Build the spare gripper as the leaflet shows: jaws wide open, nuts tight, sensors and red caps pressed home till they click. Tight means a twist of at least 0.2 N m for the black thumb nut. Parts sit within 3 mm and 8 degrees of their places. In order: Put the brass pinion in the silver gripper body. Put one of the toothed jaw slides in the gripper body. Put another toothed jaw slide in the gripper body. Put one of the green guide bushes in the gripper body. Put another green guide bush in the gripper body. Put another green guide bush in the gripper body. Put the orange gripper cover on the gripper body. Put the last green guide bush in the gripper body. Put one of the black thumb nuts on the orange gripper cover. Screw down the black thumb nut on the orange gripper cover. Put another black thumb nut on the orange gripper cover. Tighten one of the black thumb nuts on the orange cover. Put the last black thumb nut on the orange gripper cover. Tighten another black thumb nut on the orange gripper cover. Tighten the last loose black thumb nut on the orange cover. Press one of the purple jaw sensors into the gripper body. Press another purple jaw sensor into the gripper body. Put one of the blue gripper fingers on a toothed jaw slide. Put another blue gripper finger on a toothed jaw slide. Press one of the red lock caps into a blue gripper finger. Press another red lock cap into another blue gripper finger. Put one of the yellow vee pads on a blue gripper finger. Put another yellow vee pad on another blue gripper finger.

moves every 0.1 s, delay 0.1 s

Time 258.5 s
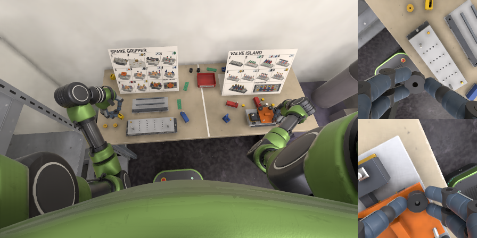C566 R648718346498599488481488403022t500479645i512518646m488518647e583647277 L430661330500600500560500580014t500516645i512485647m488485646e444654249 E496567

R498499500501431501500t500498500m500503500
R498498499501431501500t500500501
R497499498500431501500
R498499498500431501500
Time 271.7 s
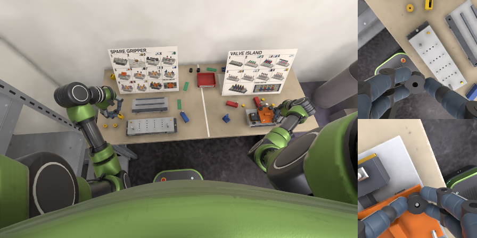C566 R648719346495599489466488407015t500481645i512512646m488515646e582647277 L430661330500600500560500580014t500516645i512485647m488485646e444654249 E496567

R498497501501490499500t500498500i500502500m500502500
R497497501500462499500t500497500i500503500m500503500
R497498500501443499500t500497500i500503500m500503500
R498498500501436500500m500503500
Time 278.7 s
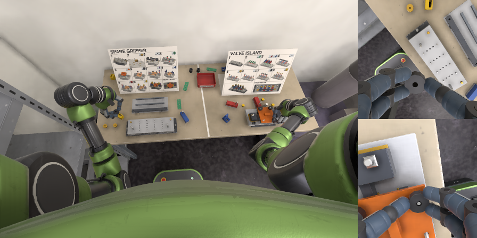C566 R647719347499599490496490401017t500482644i512515646m488516647e584646278 L430661330500600500560500580014t500516645i512485647m488485646e444654249 E496567

Rt500497500i500504500m500503500
Rt500494500i500507499m500508499 Lt500488495i500511496
Rt500495501i500507500m500506500
hold
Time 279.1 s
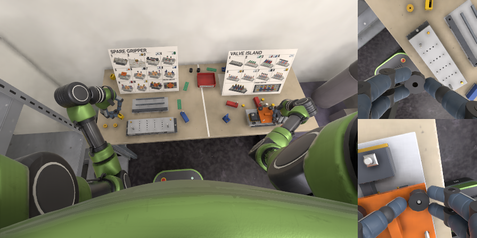C566 R647719347499599490496490401029t500476645i512522646m488523647e584646278 L430661330500600500560500580014t500516645i512485647m488485646e444654249 E496567

Ri500502501
R500498498 L501500499
R500488498500498500500i500499500 L515508503
R499476498500494500500 L535520509500501500500
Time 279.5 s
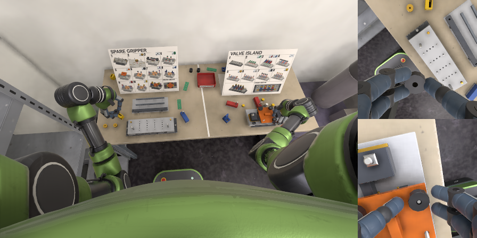C566 R647719347499599489496489401032t500475645i512525647m488524647e584646278 L430661330500600500560500580014t500516645i512485647m488485646e444654249 E496567

R495470499500482501500 L551529514500502500500
R489473500501469503500 L559533516500503500500t500487495
R483480500501459504500 L562534517t500486494i500513495m500510496
R478486500502454503500 L562535518501502500500t500484493i500514494m500511495
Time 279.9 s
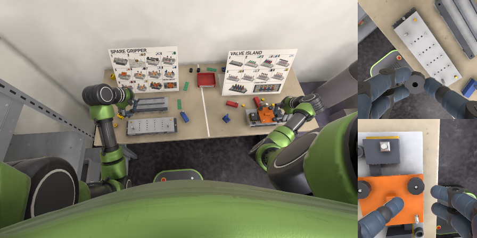C566 R645710347500599490520490403032t500475645i512524647m488524647e584646278 L448671336499600499562501578014t500516645i512484647m488485646e446654246 E496567

R474491500504453501500 L562536518501502499500t500483493i500515494m500512496
R472494500506453498500 L562536518501502499500
R472496500509454494500 L562535517501502499500t500484493m500512496
R472498499510455490500 L562534517501503499500
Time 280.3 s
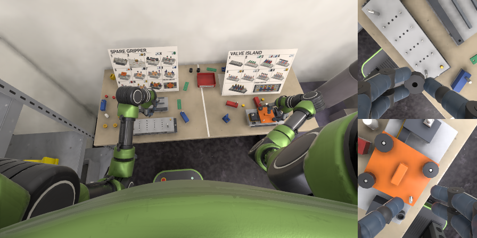C566 R637707347505600496569494428032t500475645i512524647m488524647e583647278 L469683342499600499564501577014t500515645i512484647m488485646e446654247 E496567

R473499499511456487500 L562534517
R473500499511457485500 L563535518501502499500
R473501499510458483500 L563535518501502499500
R473501499508458482500 L563535518501502499500
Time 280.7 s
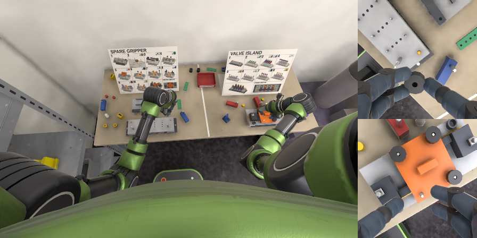C566 R628707347518597516595486472032t500475645i512524647m488524647e575650272 L492696349499600499566501575014t500515645i512484647m488485646e450654255 E496567

R472501499505457482500 L557531516501502499500
R472501500501456482500 L549526513501502499500
R472501500497456483500 L532517509
R472501500495456483500 L516508504
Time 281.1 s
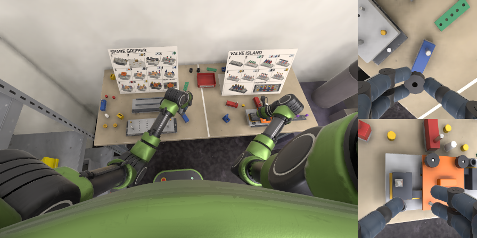C566 R619707348526591533591466522032t500475645i512524647m488524647e567653266 L511707355499600499568501573014t500515645i512484647m488485646e457651265 E496567

R472500500493457484500
R471500499492457484500 L500500499
R471500500492457484500
R472501500491457484500
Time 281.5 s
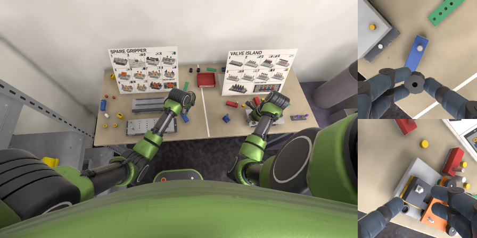C566 R609708348525588540559454566032t500475645i512524647m488524647e563653264 L513708356500600500568500573014t500515645i512484647m488485646e459650267 E496567

R472501501491457483500
R472500501491457483500
R472500501491456484500
R472500500491456484500
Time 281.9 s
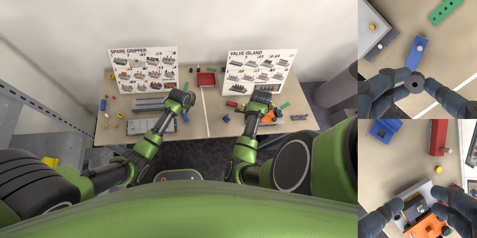C566 R600708349521588542508455589032t500475645i512524647m488524647e559654261 L513708356500600500568500573014t500515645i512484647m488485646e459650267 E496567

R473500501489457486500
R473501501486458488500
R475500502481459492500
R477500503476461496500
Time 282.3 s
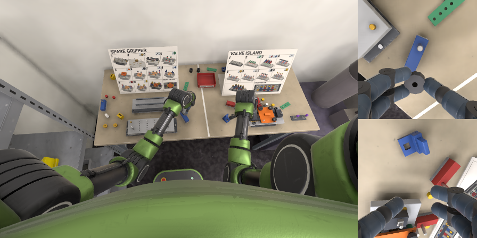C566 R590709350514591538454471584032t500475645i512524647m488524647e557654258 L513708356500600500568500573014t500515645i512484647m488485646e459650267 E496567

R478500503474462499500
R477500503475461500500
R476500502478459501500
R475500501482458501500
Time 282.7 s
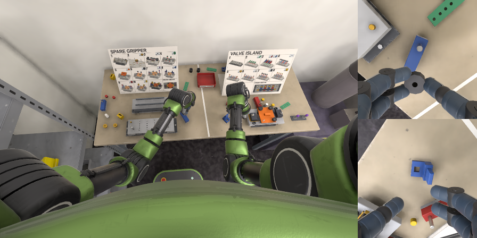C566 R582709350503599513419495558032t500475645i512524647m488524647e557653266 L513708356500600500568500573014t500515645i512484647m488485646e459650267 E496567

R481499500488468501500
R489499499494482501500
hold
hold
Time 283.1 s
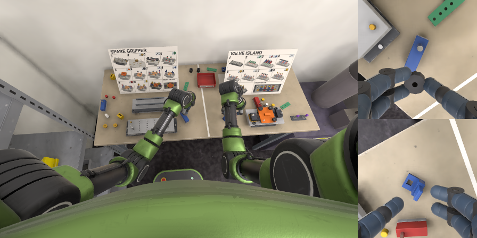C566 R577709350500600499404500528032t500475645i512524647m488524647e557653269 L514708356500600500568500573014t500515645i512484647m488485646e459650267 E496567

R500499499501500500500
hold
hold
R499499499
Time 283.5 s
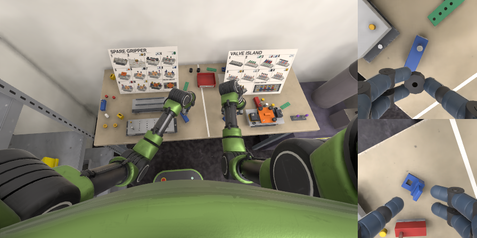C566 R576709350500600500404500527032t500475645i512524647m488524647e556653269 L513708356500600500568500573014t500515645i512484647m488485646e459650267 E496567

B500498501
B498493502
B496486503
B495480504
B494474506
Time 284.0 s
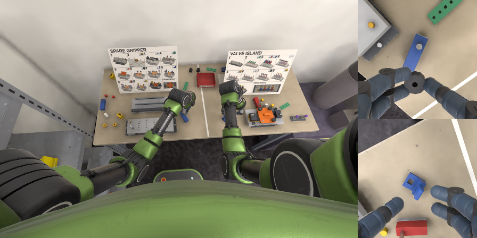C566 R577709350500600500404500527032t500475645i512524647m488524647e558653268 L514708355500600500568500573014t500515645i512484647m488485646e461650267 E496567

B492468507
B490463508
B489459510
B489454511
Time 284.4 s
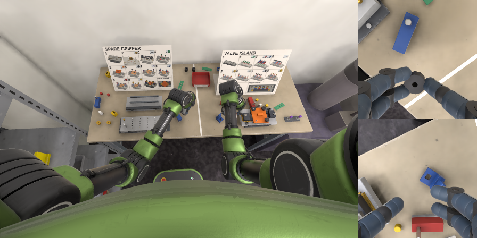C566 R577709350500600500404500527032t500475645i512524647m488524647e557653268 L514708355500600500568500573014t500515645i512484647m488485646e459650267 E496567

B488450512
B486446512
B485443513
B485440514
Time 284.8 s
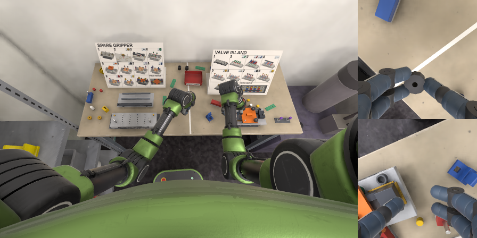C566 R577709350500600500404500527032t500475645i512524647m488524647e557653268 L514708356500600500568500573014t500515645i512484647m488485646e460650267 E496567

B485437515
B484436515
B484435515
B484435515
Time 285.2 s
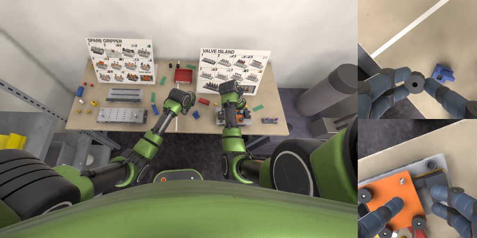C566 R576709350500600500404500527032t500475645i512524647m488524647e557653269 L514708356500600500568500573014t500515645i512484647m488485646e459650267 E496567

Lt500485494m500513495 B484435515
B484436515
B484438514
B485440514
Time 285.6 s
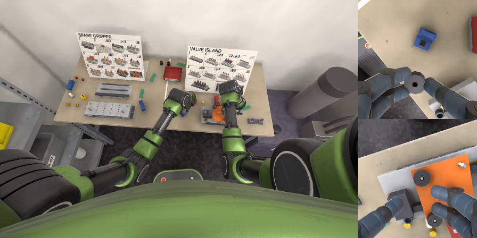C566 R576709351500600500404500527032t500475645i512524647m488524647e559653268 L513708356500600500568500573014t500515645i512484647m488485646e462650266 E496567

B486442513
B486445513
B487448512
B488452511
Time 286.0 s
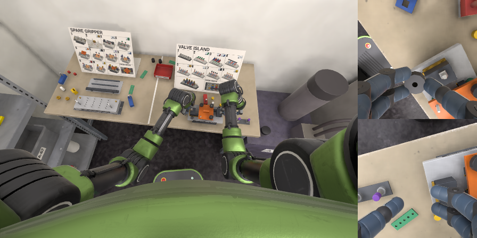C566 R576709351500600500404500527032t500475645i512524647m488524647e556653269 L513708356500600500568500573014t500515645i512484647m488485646e458650267 E496567

B489457510
B490462509
B492468507
R498499499 L498499499 B493473506
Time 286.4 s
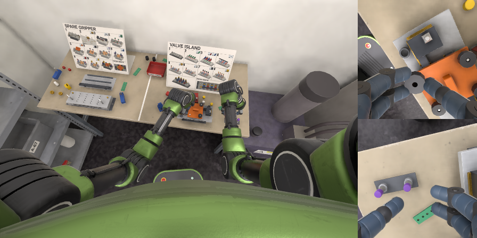C566 R576709351499600500404499527032t500475645i512524647m488524647e555653269 L513708356500600500568500573014t500515645i512484647m488485646e458650267 E496567

B495479505
B496485504
B498491502
hold
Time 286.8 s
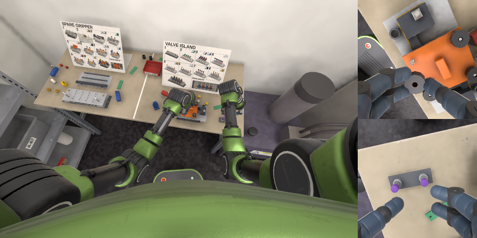C566 R576709351499600500404499527032t500475645i512524647m488524647e555653269 L513708356500600500568500573014t500515645i512484647m488485646e458650267 E496567

hold
L496500499
L488506501497498502500
L481512502494496503500
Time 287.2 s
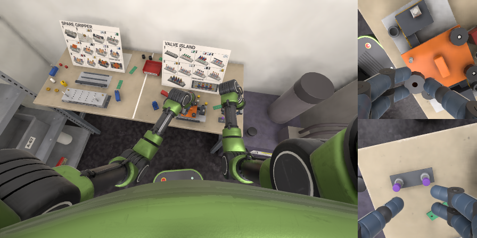C566 R576709350500600500404500527032t500475645i512524647m488524647e557653269 L513708356500600500568500573014t500515645i512484647m488485646e459650267 E496567

L483511502
L490506501497498502500
hold
hold
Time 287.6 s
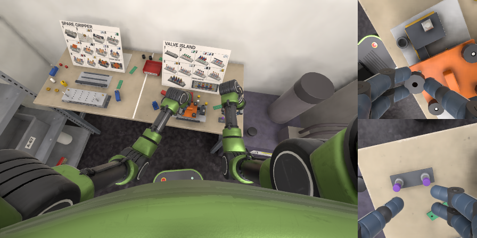C566 R576709350500600500404500527032t500475645i512524647m488524647e556653269 L508712356497600494565506575014t500515645i512484647m488485646e458650269 E496567

hold
L499499499
hold
L501503499
L505508498501500500500
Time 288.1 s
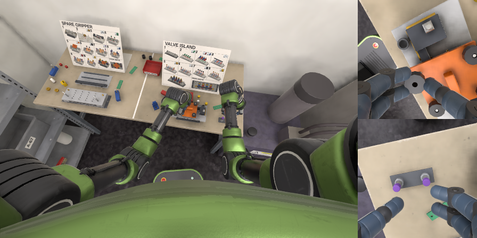C566 R576709350500600500404500527032t500475645i512524647m488524647e557653269 L508712357497600494565507576014t500515645i512484647m488485646e459650269 E496567

L506511497
L505509497
L502506498
L500505499
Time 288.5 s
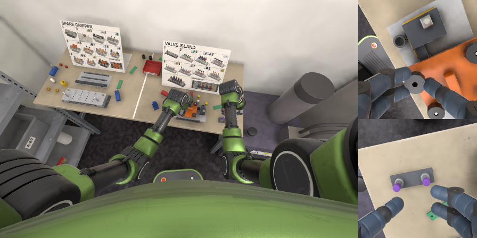C566 R576709350500600500404500527032t500475645i512524647m488524647e557653269 L510715356496600495565506576014t500515645i512484647m488485646e459650269 E496567

L499505499500500499500
L499504499
hold
hold
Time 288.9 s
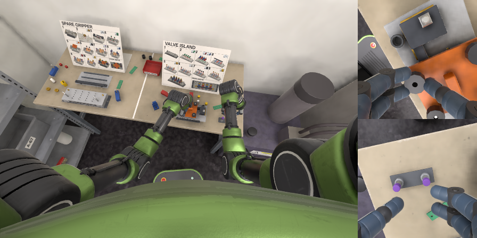C566 R576709350500600500404500527032t500475645i512524647m488524647e557653269 L510717356497600495565506576014t500515645i512484647m488485646e460650270 E496567

hold
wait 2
L500499498
hold
hold
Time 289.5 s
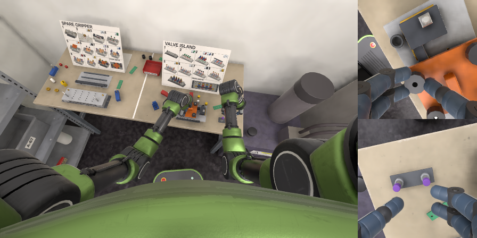C566 R576709350500600500404500527032t500475645i512524647m488524647e557653269 L510717356497600495565506576014t500515645i512484647m488485646e459650270 E496567

L500502498
L500505498
L500506498
L500505498500501500500
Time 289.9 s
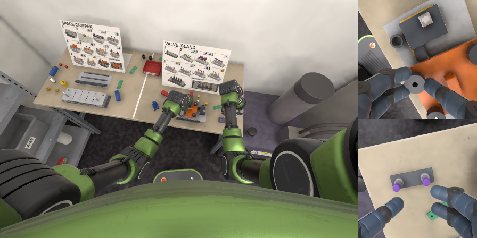C566 R576709350500600500404500527032t500475645i512524647m488524647e557653268 L510718356497600495565506576014t500515645i512484647m488485646e460650269 E496567

L500502498498503502500
L500501498497509504500
L500501497497525504500
L500501496498543503500
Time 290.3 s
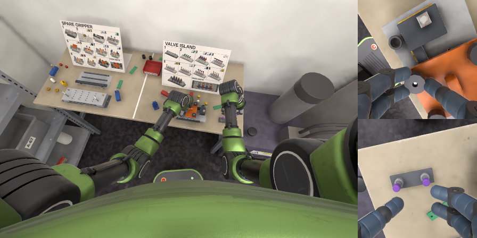C566 R577709350500600500404500527032t500475645i512524647m488524647e557653269 L510718356495600494568508573014t500515645i512484647m488485646e461649271 E496567

L499501496499557501500
L499501496499565500500
L499501496499569499500
L499501496499570499500
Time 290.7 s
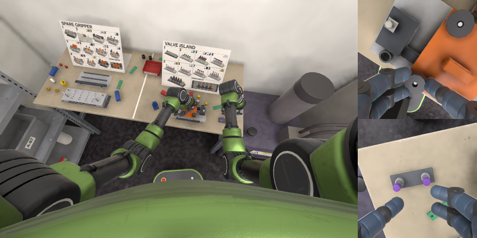C566 R576709350500600500404500527032t500475645i512524647m488524647e556653268 L510718356489599499599511512014t500516645i512484647m488485646e462646278 E496567

L498500496499570499500
L498500497499570500500i500516493
L498500497499570500500
L498500497499570500500
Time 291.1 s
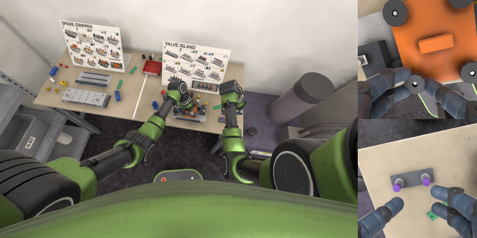C566 R576709350500600500404500527032t500475645i512524647m488524647e557653269 L510718355491599507581511443013t500515645i512484647m488485646e465643285 E496567

L497500498499569500500
L498500498499569501500
L498500499499570501500
L498500499499570501500
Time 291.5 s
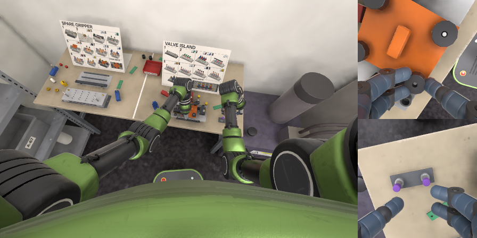C566 R576709350500600500404500527032t500475645i512524647m488524647e557653269 L509718355499599511512511401013t500515645i512485647m488485646e470638292 E496567

L498500499499570501500
L499500499500570501500
L499500500500570501500
L499500500500570501500
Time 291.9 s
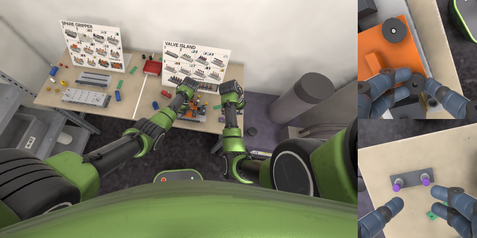C566 R576709350500600500404500527032t500475645i512524647m488524647e557653268 L509718355508599507427511432013t500516645i512485646m488485646e475636291 E496567

L500500500500570501500
L500500500500570500500
L501500499501570500500
L501500499501570500500
